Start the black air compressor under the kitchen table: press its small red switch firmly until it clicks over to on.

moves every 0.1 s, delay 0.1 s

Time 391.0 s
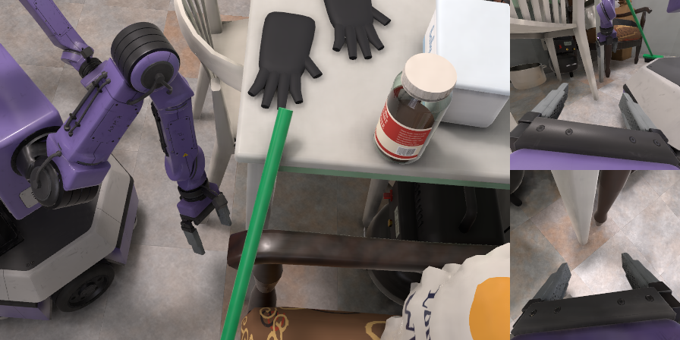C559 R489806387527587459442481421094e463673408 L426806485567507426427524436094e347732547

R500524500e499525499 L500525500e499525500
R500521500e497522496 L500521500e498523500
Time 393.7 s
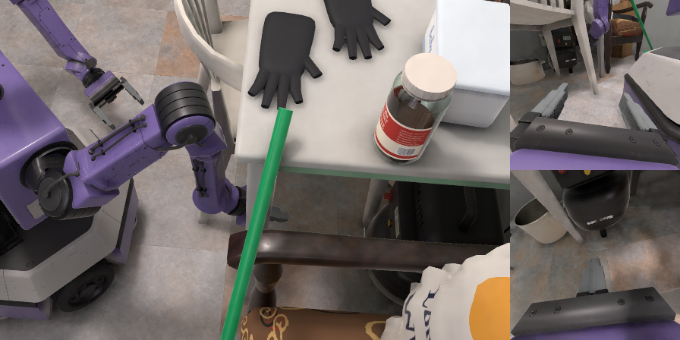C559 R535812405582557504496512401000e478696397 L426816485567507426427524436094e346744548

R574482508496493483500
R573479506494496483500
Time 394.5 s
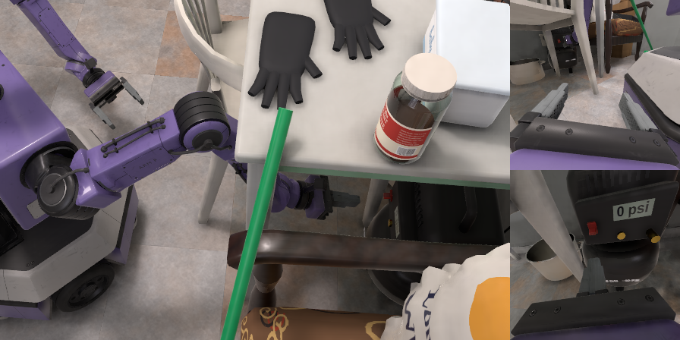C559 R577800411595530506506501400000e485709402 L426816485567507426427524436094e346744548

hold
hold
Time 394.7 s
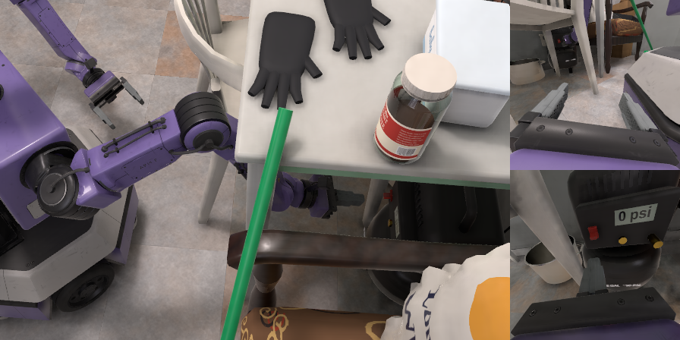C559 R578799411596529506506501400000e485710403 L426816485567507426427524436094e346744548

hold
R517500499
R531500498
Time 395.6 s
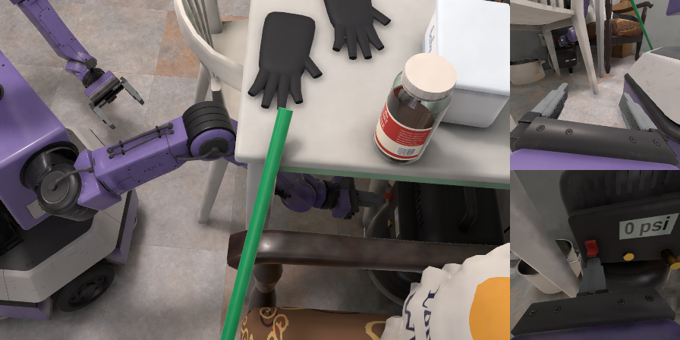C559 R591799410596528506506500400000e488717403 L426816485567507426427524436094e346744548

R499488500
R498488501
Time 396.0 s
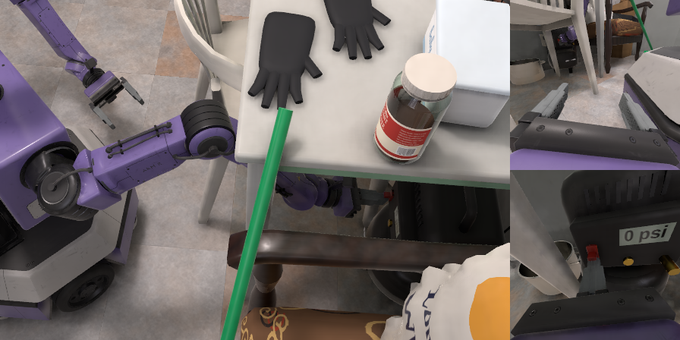C559 R592796410596528506506501400000e487714402 L426816485567507426427524436094e346744548

hold
R500495500
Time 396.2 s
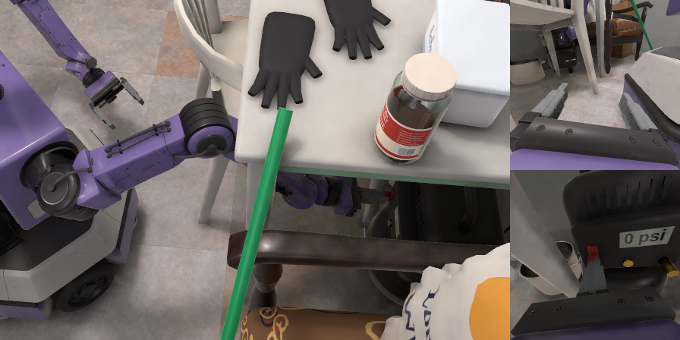C559 R591795410596529506506500400000e487714402 L426816485567507426427524436094e346744548

hold
hold
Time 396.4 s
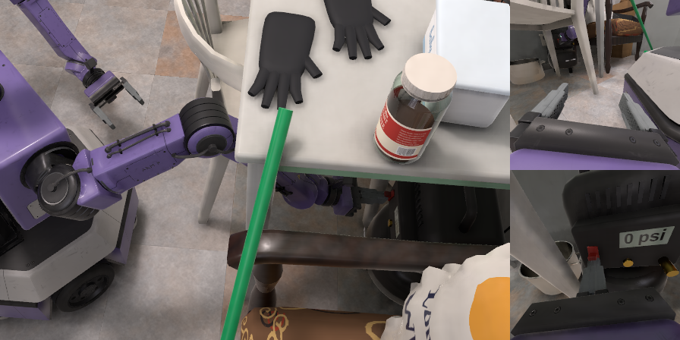C559 R591795410595529506506500400000e487713402 L426816485567507426427524436094e346744548

R493496501
R484498501
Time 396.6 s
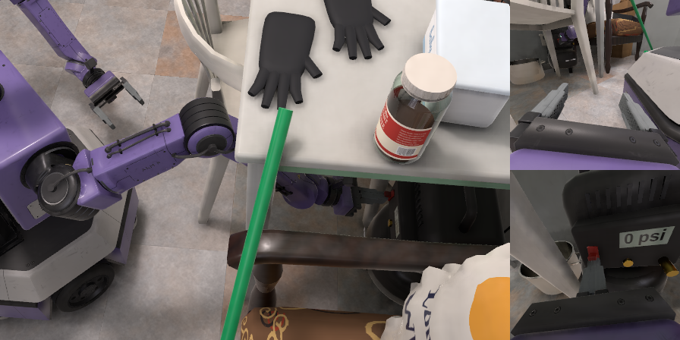C559 R591795410595529506506501400000e487713402 L426816485567507426427524436094e346744548

R466500502499499498500
R450504501499498497500
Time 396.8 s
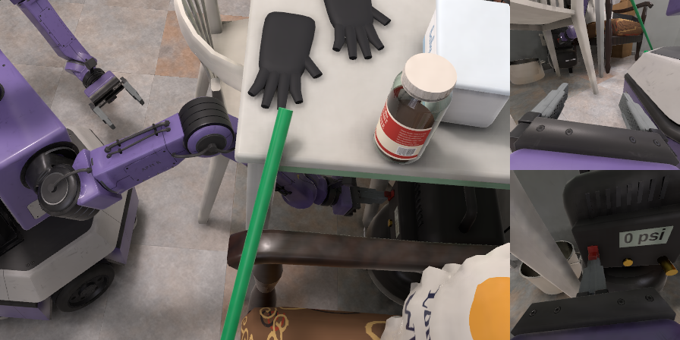C559 R590795410596529506506501400000e486712402 L426816485567507426427524436094e346744548

R439508500499498497500
R435508499500497497540
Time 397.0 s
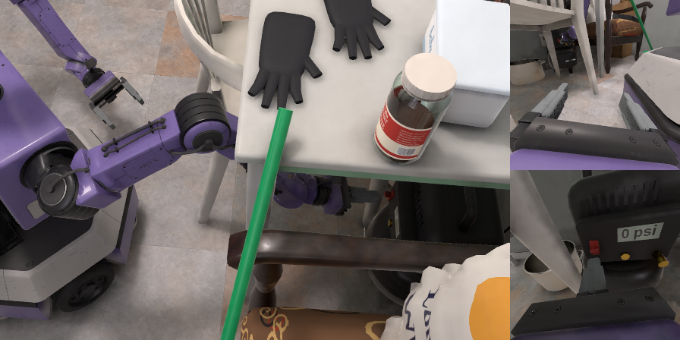C559 R583795410596528506507500400000e485709402 L426816485567507426427524436094e346744548

R434505498500497498540e493483492
R433503497500498499540e493483491
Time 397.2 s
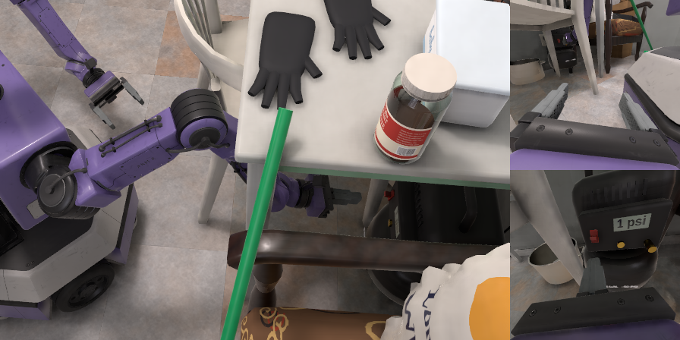C559 R573796410596526507508500400000e483706402 L426816485567507426427524436094e346744548

R433501497500498499540
R433500498500499500540
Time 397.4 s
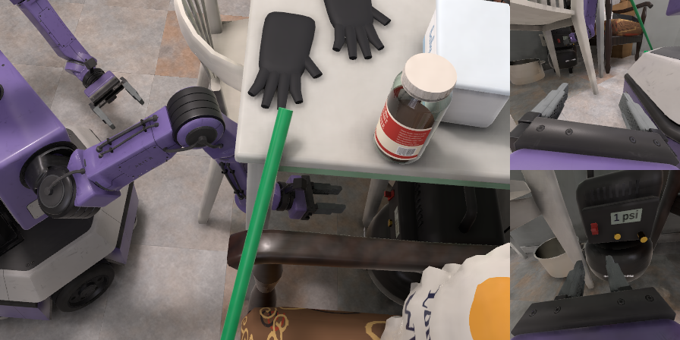C559 R562796409596525509509499400040e482703400 L426816485567507426427524436094e346744548

R433499498499500499524
R436497499
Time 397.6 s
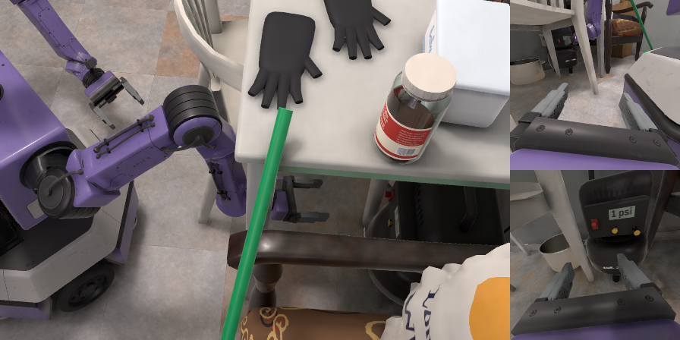C559 R552796409596525510510500401080e481701399 L426816485567507426427524436094e346744548

R447497499
R462498499499500499500
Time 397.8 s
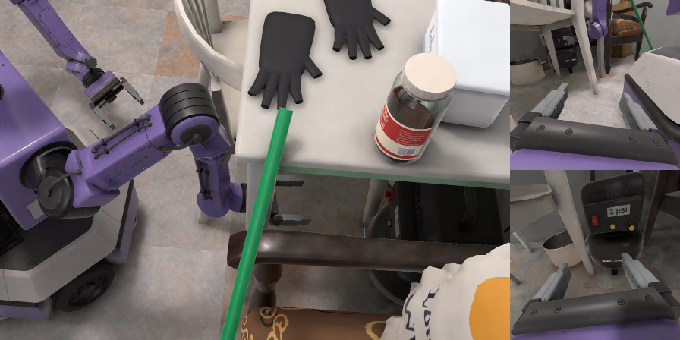C559 R541796408597524509510499401094e480699399 L426816485567507426427524436094e346744548

R478499500500500499500
hold
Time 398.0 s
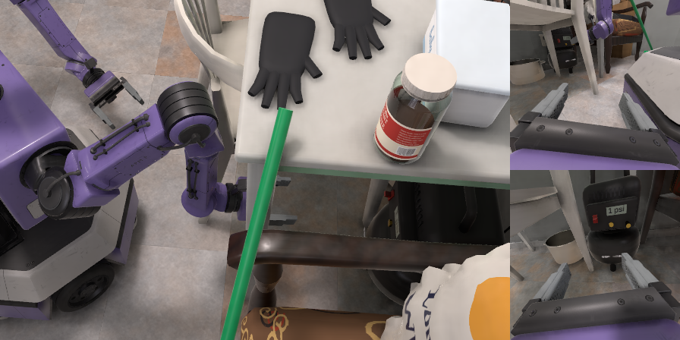C559 R534795408597524509510498401094e479698399 L426816485567507426427524436094e346744548

hold
hold
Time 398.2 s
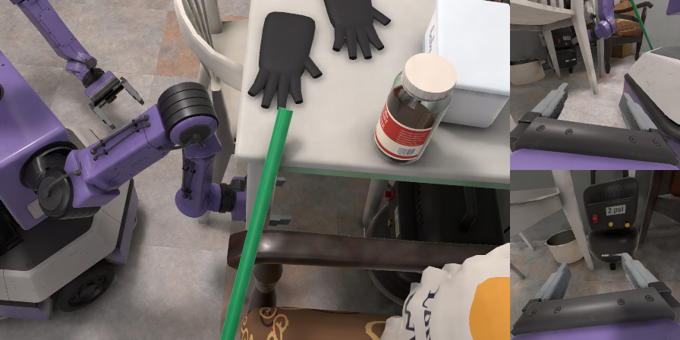C559 R531795408597523509510498400094e479698399 L426816485567507426427524436094e346744548

hold
hold
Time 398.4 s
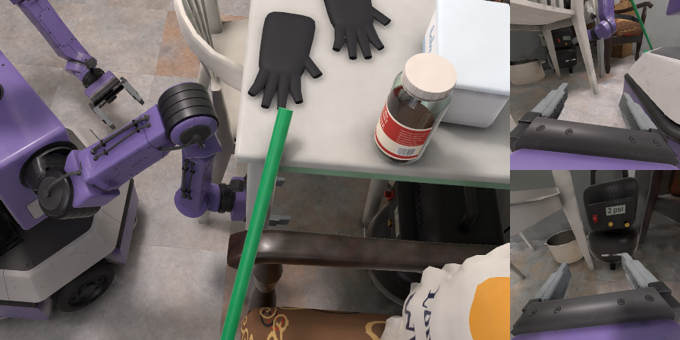C559 R531795408597523509510499400094e480698399 L426816485567507426427524436094e346744548

hold
hold
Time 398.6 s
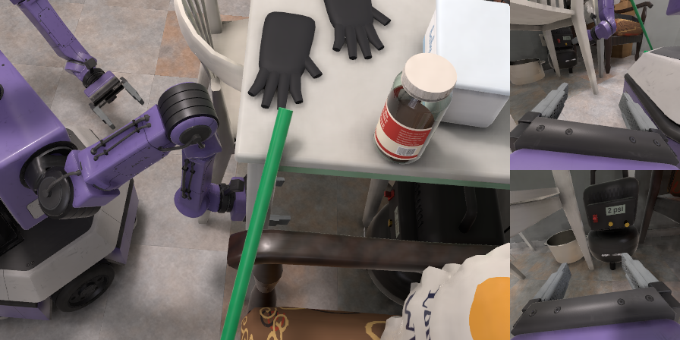C559 R531795408597523509510499400094e480698399 L426816485567507426427524436094e346744548

hold
hold
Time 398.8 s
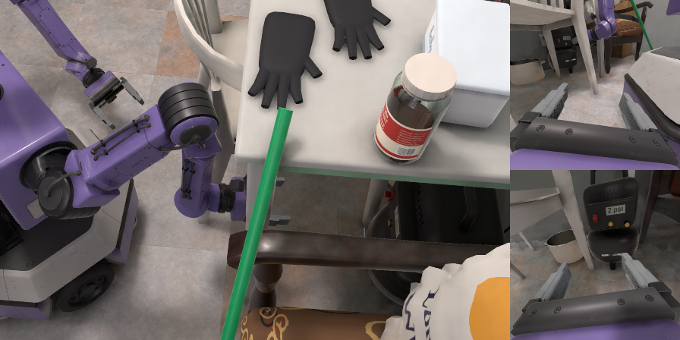C559 R531795408597523509510499400094e480698399 L426816485567507426427524436094e346744548

hold
hold
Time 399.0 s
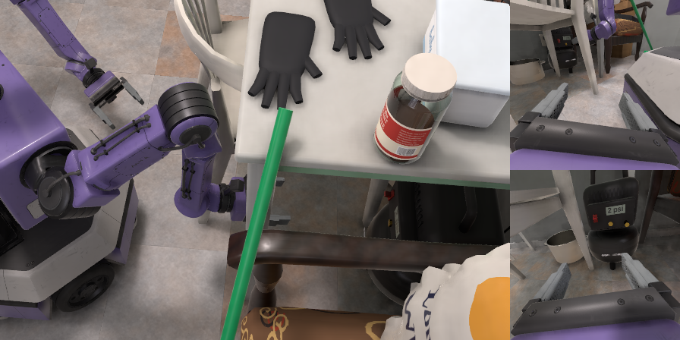C559 R531795408597523509510499400094e480698399 L426816485567507426427524436094e346744548

hold
hold
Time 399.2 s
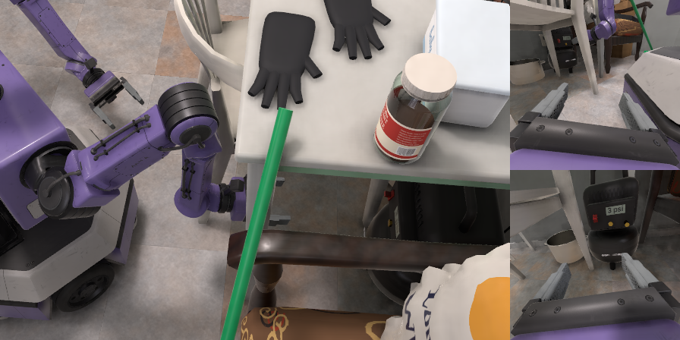C559 R531795408597523509510499400094e480698399 L426816485567507426427524436094e346744548

hold
hold
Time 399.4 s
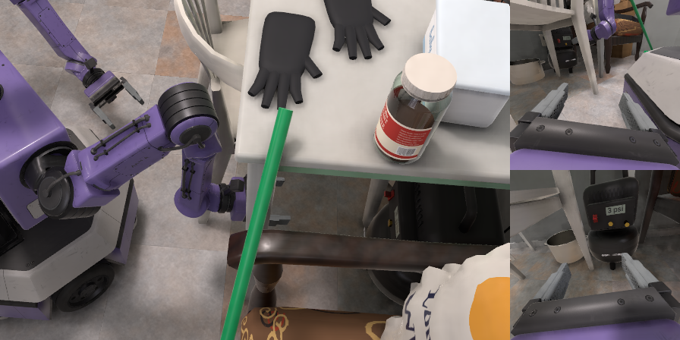C559 R531795408597523509510499400094e480698399 L426816485567507426427524436094e346744548

hold
hold
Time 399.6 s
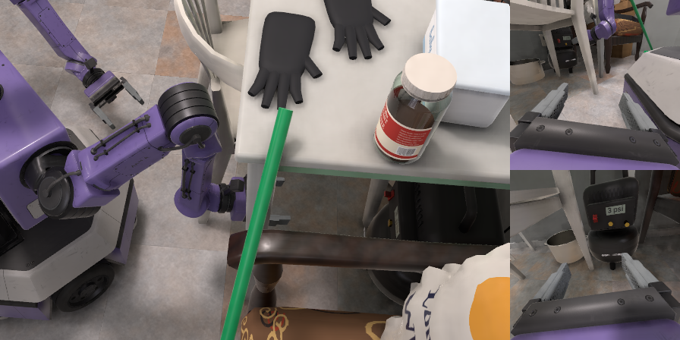C559 R531795408597523509510499400094e480698399 L426816485567507426427524436094e346744548

done
